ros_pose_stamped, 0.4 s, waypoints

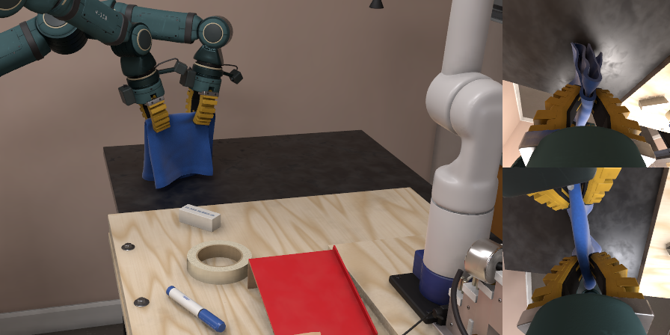R 578 69 130, 27 7 -96, 25 -97 0, 9. L 673 93 129, -22 -6 -97, 25 -97 0, 9. Camera 366 -1428 629, 26 89 -37, 96 -27 3
right_pose: {position: {x: 0.5784, y: 0.0692, z: 0.1301}, orientation: {x: -0.982, y: -0.123, z: -0.141, w: 0.017}}
right_gripper: {position: 0.0087}
left_pose: {position: {x: 0.6732, y: 0.0927, z: 0.1290}, orientation: {x: 0.986, y: 0.124, z: -0.111, w: 0.016}}
left_gripper: {position: 0.0092}

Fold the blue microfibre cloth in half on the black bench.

right_pose: {position: {x: 0.5760, y: 0.0693, z: 0.1378}, orientation: {x: -0.984, y: -0.110, z: -0.139, w: 0.017}}
right_gripper: {position: 0.0080}
left_pose: {position: {x: 0.6712, y: 0.0900, z: 0.1374}, orientation: {x: 0.988, y: 0.110, z: -0.111, w: 0.014}}
left_gripper: {position: 0.0081}
